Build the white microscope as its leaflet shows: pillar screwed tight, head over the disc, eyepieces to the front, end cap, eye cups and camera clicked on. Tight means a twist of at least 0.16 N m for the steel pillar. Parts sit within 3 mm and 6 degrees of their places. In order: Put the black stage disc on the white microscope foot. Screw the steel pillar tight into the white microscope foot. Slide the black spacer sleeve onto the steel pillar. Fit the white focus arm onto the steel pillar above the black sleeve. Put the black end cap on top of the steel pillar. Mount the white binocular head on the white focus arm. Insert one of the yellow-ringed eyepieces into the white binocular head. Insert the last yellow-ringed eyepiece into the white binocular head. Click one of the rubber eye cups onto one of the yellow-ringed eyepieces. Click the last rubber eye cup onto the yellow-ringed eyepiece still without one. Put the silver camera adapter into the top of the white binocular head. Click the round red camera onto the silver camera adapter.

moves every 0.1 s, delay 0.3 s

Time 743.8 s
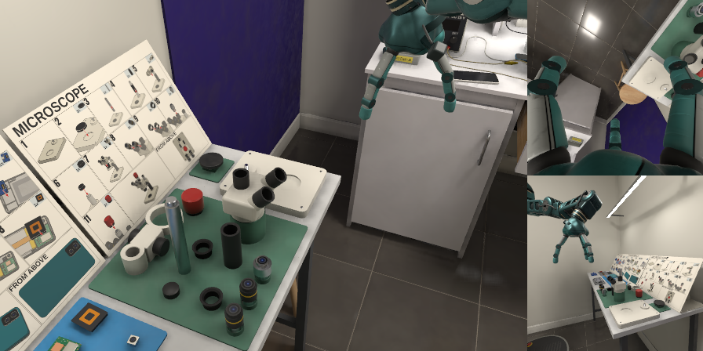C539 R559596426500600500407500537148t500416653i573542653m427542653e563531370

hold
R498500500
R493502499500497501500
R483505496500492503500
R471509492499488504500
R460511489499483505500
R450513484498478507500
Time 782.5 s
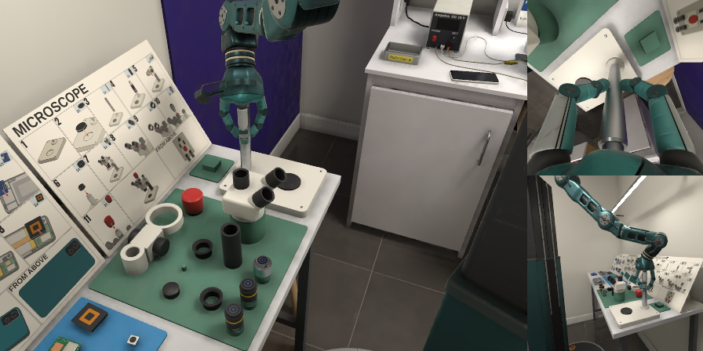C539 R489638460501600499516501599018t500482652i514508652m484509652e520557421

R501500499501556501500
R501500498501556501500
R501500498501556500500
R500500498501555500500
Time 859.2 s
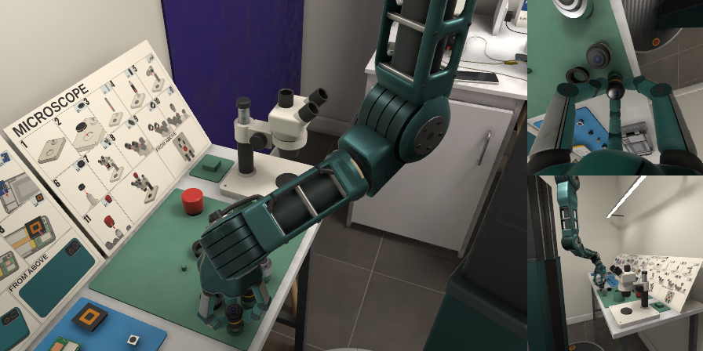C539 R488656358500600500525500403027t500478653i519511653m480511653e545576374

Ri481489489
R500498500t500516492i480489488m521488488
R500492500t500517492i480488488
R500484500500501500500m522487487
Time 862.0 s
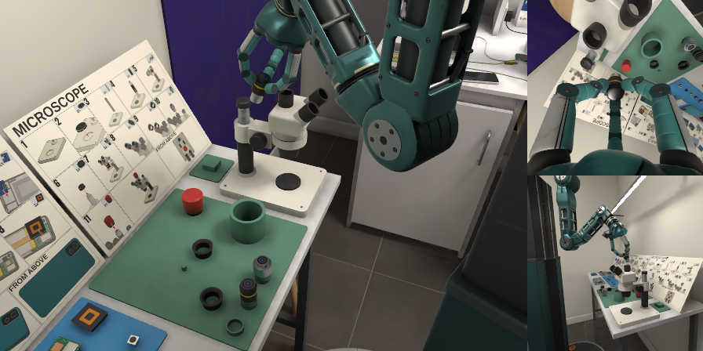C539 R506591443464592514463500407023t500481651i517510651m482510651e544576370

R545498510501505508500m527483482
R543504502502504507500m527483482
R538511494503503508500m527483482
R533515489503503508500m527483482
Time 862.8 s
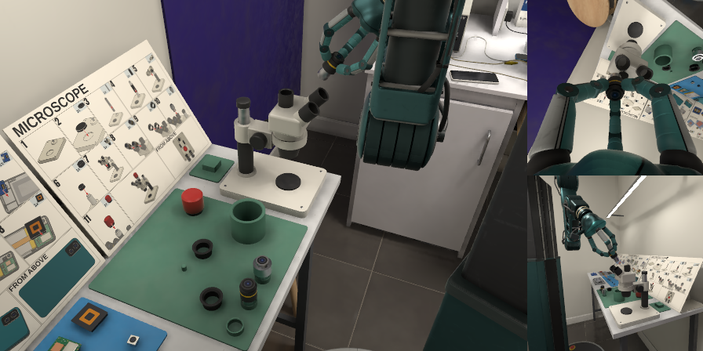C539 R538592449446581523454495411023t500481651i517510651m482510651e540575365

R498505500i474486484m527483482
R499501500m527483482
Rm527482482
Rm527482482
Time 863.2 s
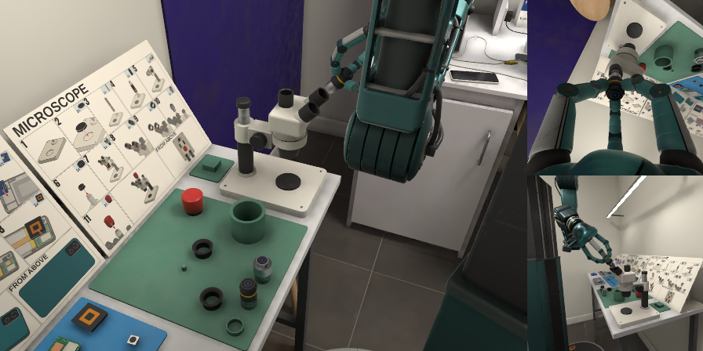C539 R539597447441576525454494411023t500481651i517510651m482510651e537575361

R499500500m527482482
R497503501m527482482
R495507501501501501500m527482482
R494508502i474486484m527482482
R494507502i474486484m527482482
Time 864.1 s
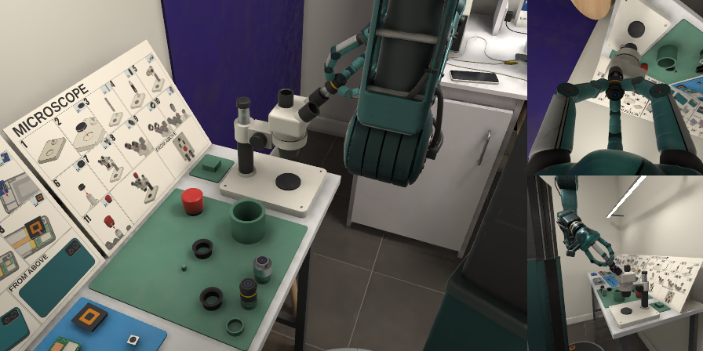C539 R537601448440576526454494412023t500481651i517510651m482510651e537575359

Ri474486484m527482482
Ri474486484m527482482
Ri474486484m527482482
R500500501i474486484m527482482
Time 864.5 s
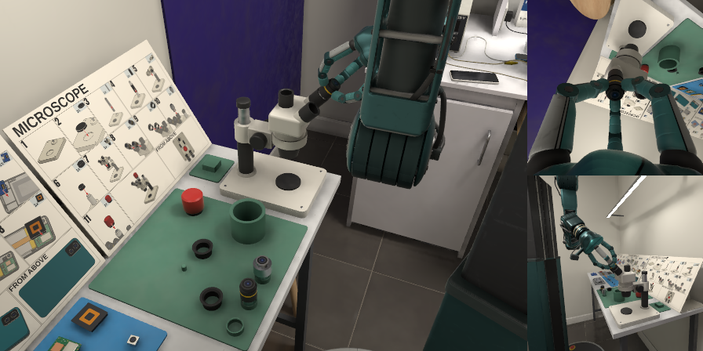C539 R534604449440576526454494412023t500481651i517510651m482510651e537574358

Rt500517492i480489489m521486488
Rt500506498i493496497m507495497
Rt500499500i501500500m499500500
Rt500499500
R500500500t500498500i501501500m499501500
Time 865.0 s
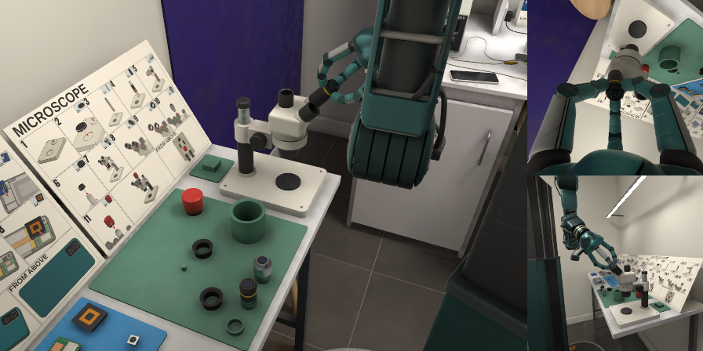C539 R534604449440576526453494412024t500480652i517510652m482511652e538574358

Ri501501500m499501500
R501498500t500494500i505503500m495503500
R505493497t500494500i507504500m495503500
R510487495t500495500
R510484495499500497500t500497500i503502500
R507484496497499494500
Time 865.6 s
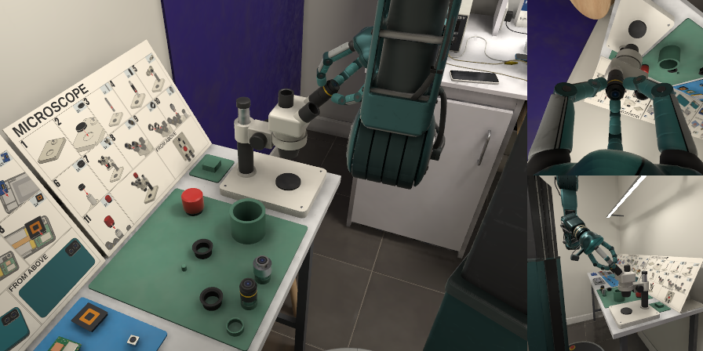C539 R535603449440576526454494412034t500475652i521512652m478513652e537574358

R498486498496499492500
R488488500496499490500
R474490500496498488500
R463491499496498487500
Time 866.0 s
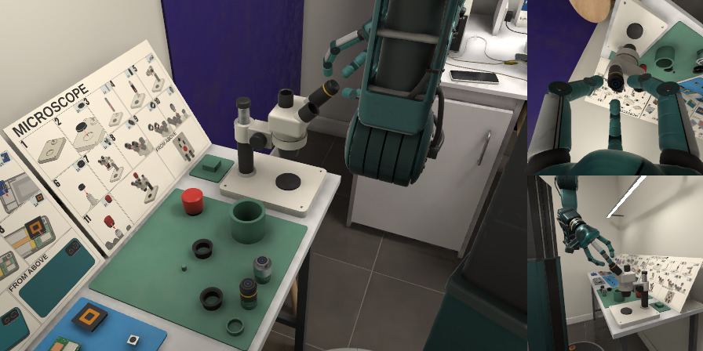C539 R538596447445580524454495412042t500471652i526515652m475515652e538575361

R455494496496498488500
R451498492496497488500
R450503486496495488500
R452507480496495489500
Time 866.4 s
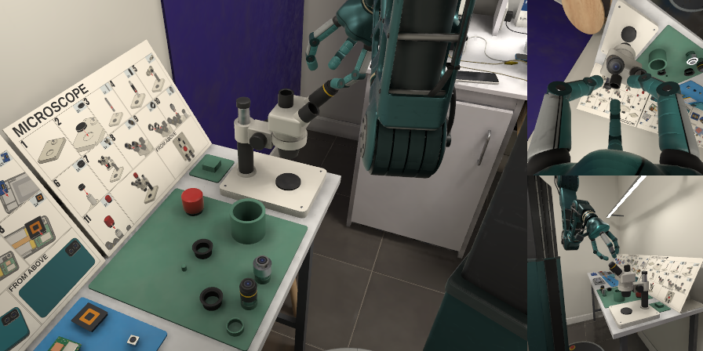C539 R526593446460590518455498411042t500470652i526515652m475515652e544575364

R457512472497494490500
R463516465497494490500
R472519459497493491500
R478521456497493493500
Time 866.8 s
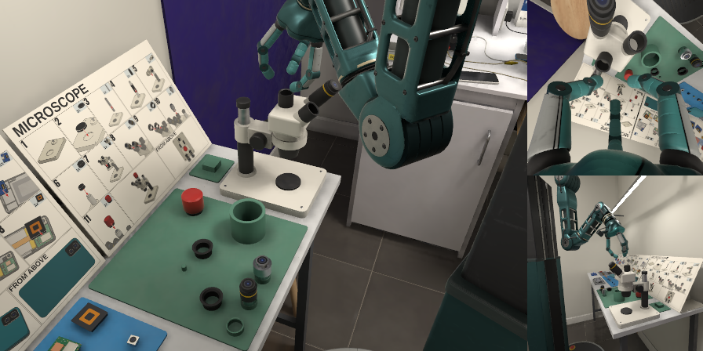C539 R506595439475596512460501408042t500470652i526515652m475515652e544576371

R485523454497493494500
R490525454498493495500
R493527454498492496500
R496528454497492496500
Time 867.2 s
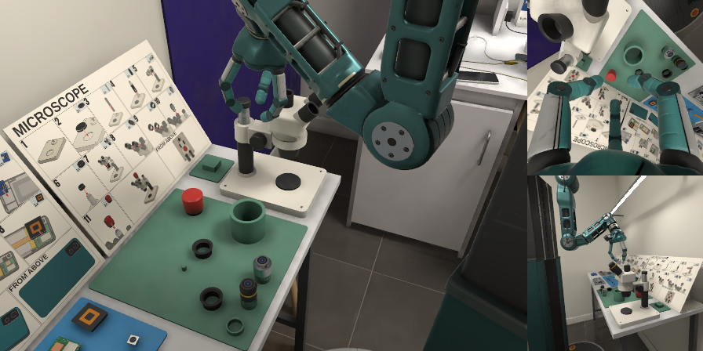C539 R494604419488599506470502405042t500470652i526515652m475515652e548576369

R498529454497492496500
R499530455497492497500
R500532456498492497500
R501533457498491497500
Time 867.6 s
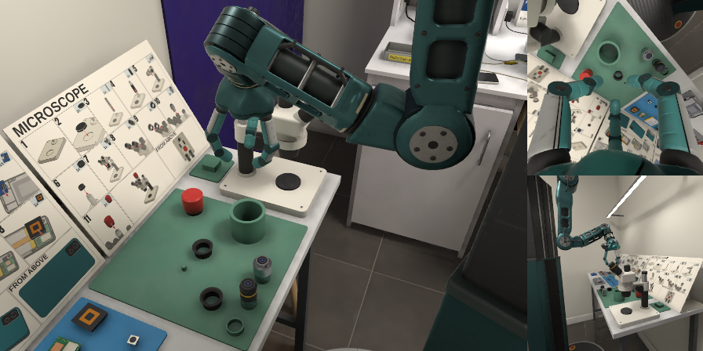C539 R492615402494600504479503402042t500470652i526515652m475515652e555575370

R501534460497490498500
R501534464497490498500
R501532471498490499500
R501529478498490499500
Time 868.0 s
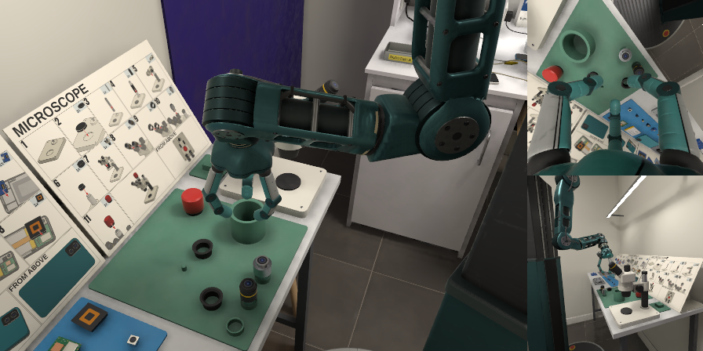C539 R492630381498600502494502400042t500470652i526515652m475515652e557575375

R501524487498492499500
R500518494499494500500
R500510498
R500503500499499500500
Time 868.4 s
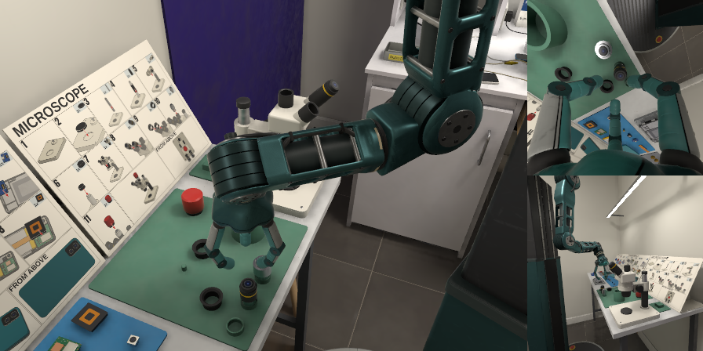C539 R493641372500600501507501400042t500470652i526515652m475515652e555575377

hold
hold
R501509500
R502518500
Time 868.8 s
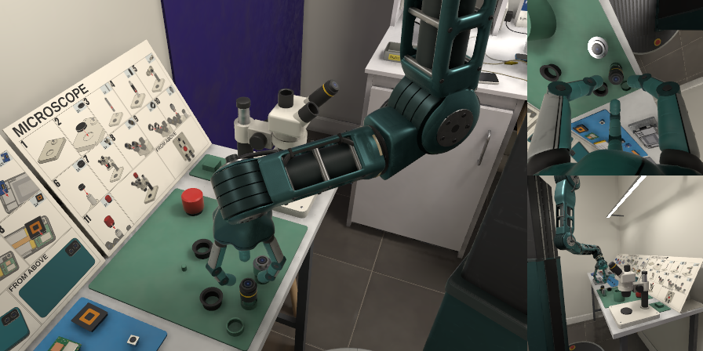C539 R493645371500600500511500401042t500470652i526515652m475515652e555575377

R501520499
R501519499
R500515500
R500511500
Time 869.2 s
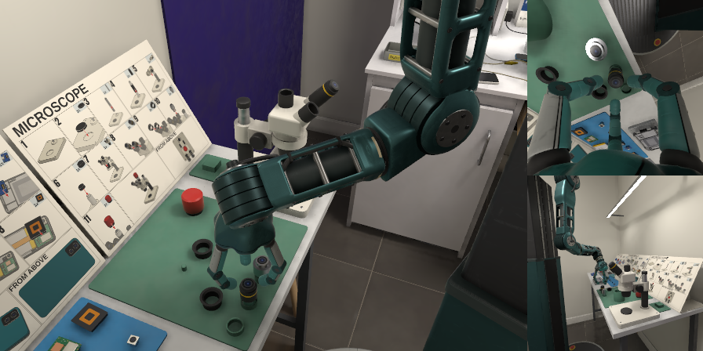C539 R493651371500600500511500401042t500470652i526515652m475515652e554575377

hold
hold
R500500500
hold
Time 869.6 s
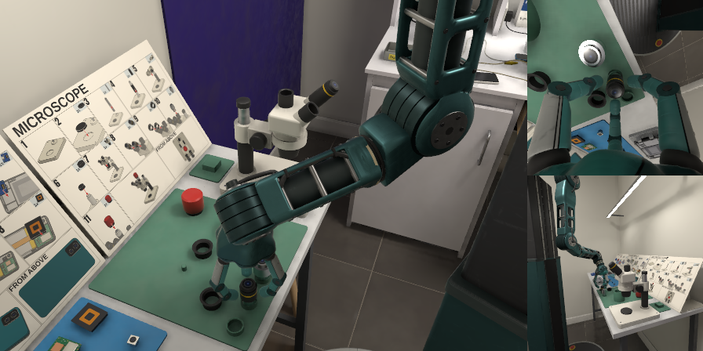C539 R493656371500600500511500401042t500470652i526515652m475515652e553575376

Rt500502500i498499500m502499500
Rt500504500i497498500m504498500
Rt500504500
Rt500504500i497498500m504498500
Rt500504500i497498500m504498500
Rt500504500i497498500m504498500
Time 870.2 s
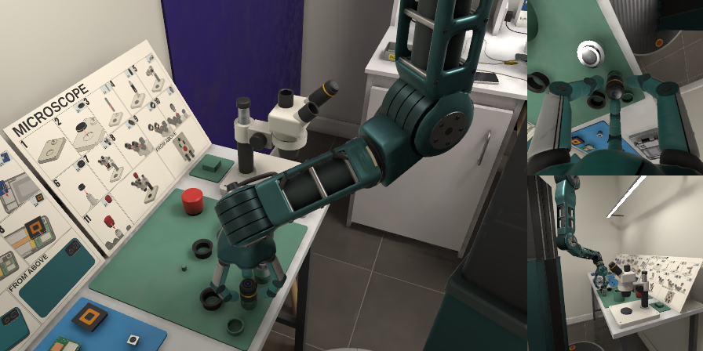C539 R493656371500600500511500401036t500474652i523513652m477513652e553575376

Rt500504500i497498500m504498500
Rt500504500i497498500m504498500
Rt500499500i496498500m499500500
Rt500504498i495497498m506497497
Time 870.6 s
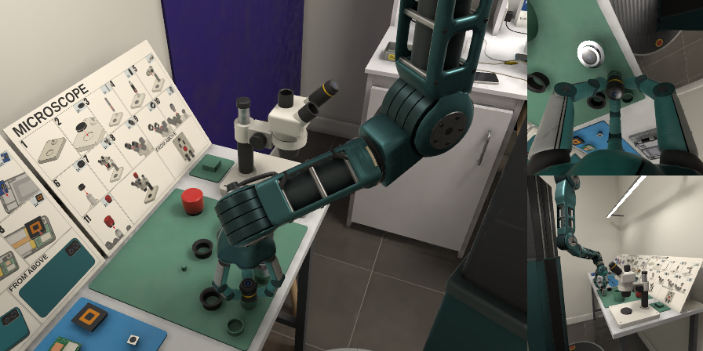C539 R493656371500600500511500401029t500478652i520512652m481511652e553575376

Rt500513494i485491492m517490491
Rt500518492i481489489m522487488
Ri481489489
hold
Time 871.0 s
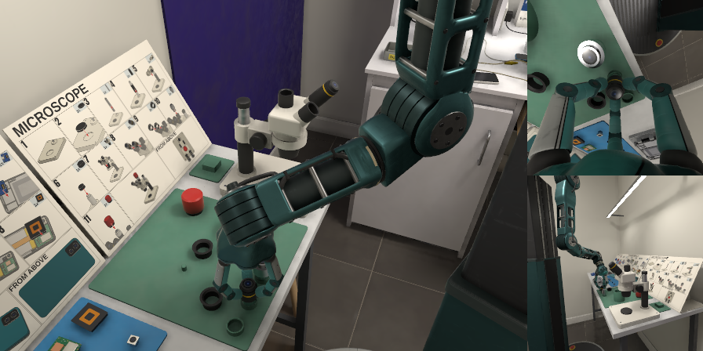C539 R493656371500600500511500401024t500479652i518510652m482510652e553575376

hold
R500492500
R500482501500501501500
R499473502501504504500
R497466505503508506500
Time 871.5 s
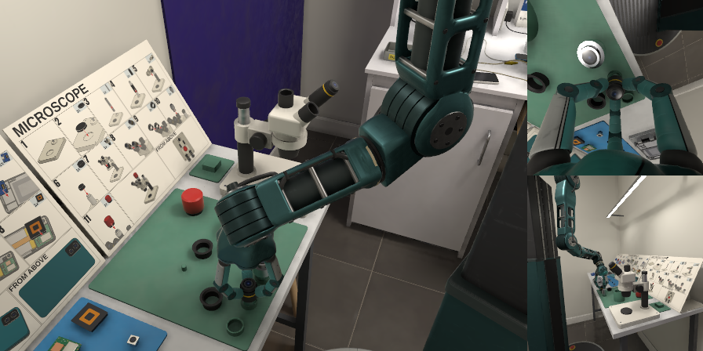C539 R493655371500600500511500401024t500480652i518510652m483510652e553575376

R492459512503511509500t500517492i480488488m521488488
R488456520503513510500t500519490i477487486m523486485
R486458528503514510500t500521489i475485484m526484483
R485461534502513510500t500522488i474485482m527484481
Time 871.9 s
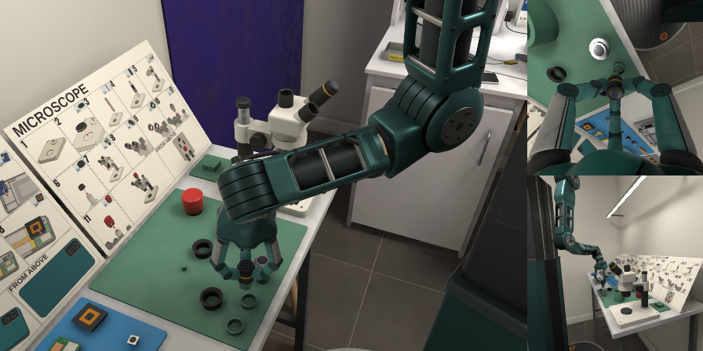C539 R491640374491600503500503400024t500480652i518510652m483510652e557574378

R485464538502512510500
R487467542502511509500m527484482
R490469544501510509500
R493471546501510509500
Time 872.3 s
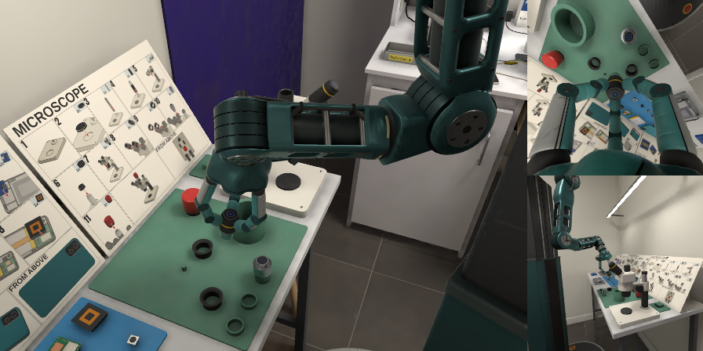C539 R485623388478597509480504402023t500480652i518510651m483510652e559574375

R496472547501510508500
R498474548500509508500
R502475549500509508500
R506476549500509507500
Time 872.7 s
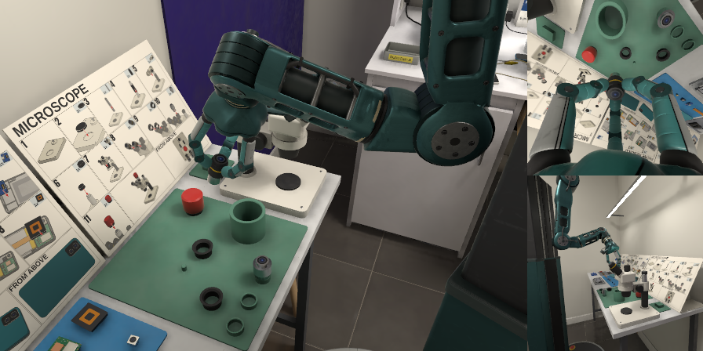C539 R482610407467594513465501406023t500480652i518510651m483510652e556575369

R510476549500509507500
R514477548499509508500
R520479546499509508500
R526480544499509508500
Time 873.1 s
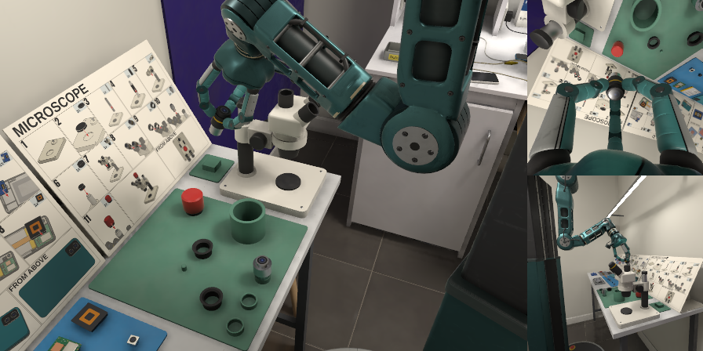C539 R485599431458589517452494412023t500480651i518510651m483510652e548576369

R532482538498509508500
R537485532498510507500
R540489522498509507500t500519490i477486485m524485484
R542493511497508506500t500517492i479488488m522486487
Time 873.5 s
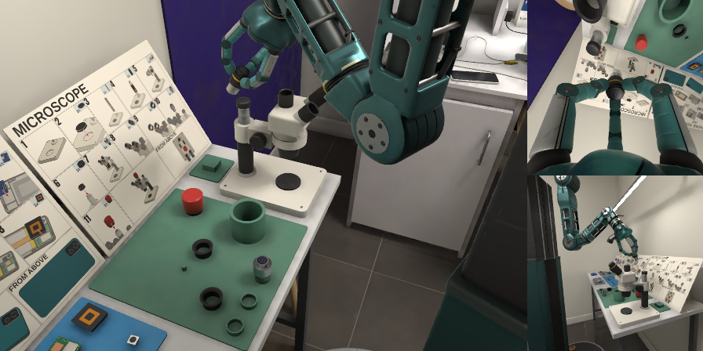C539 R494591447450585520444486419023t500481651i518510651m483510652e542576374

R543498499497508506500t500515493i482489490m519488489
R543501490497508506500m519488489
R542505480497508505500m520488488
R540509472496508504500
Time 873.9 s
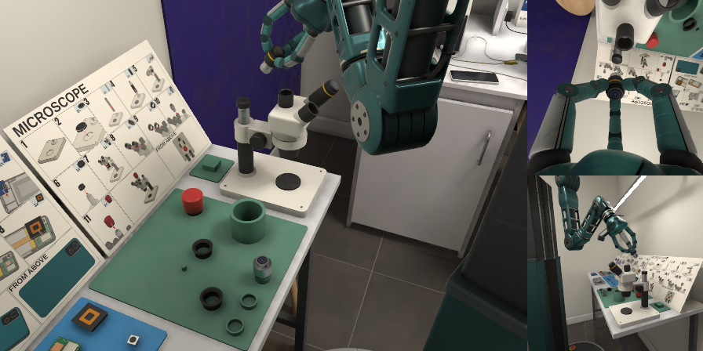C539 R512588453445580523436476427023t500480652i518510651m483510652e543576374

R533512468496507504500t500516492i480488488m521487487
R525512469496506503500t500518491i477487486m523485485
R516512474497505503500t500517492i479488488m522486487
R510512480497504502500t500516492i480488488m521487487
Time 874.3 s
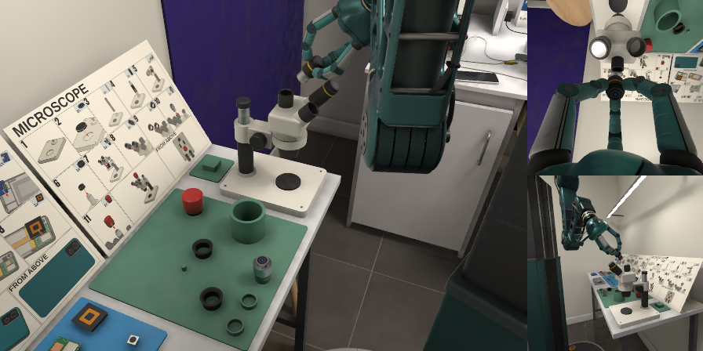C539 R529591442441577525430467436024t500480652i518510651m483510652e541575361

R503511488497503501500t500515493i482489490m519488489
R498509496498502501500m519488489
R498505499499501500500m519487488
hold
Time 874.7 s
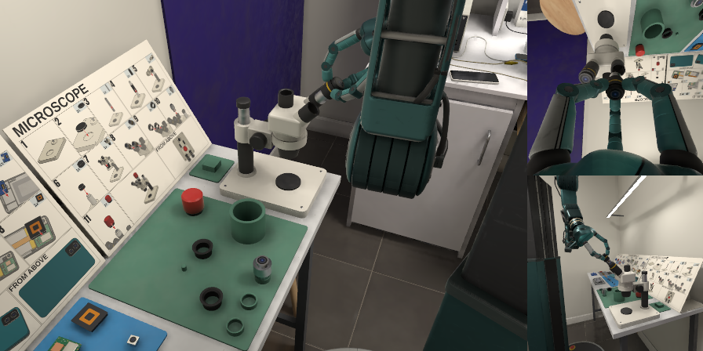C539 R534596433440576526428462442024t500480652i518510651m483510652e536573352

hold
R497503501m519487488
R494507502m519487488
R493508502501501500500m519487488
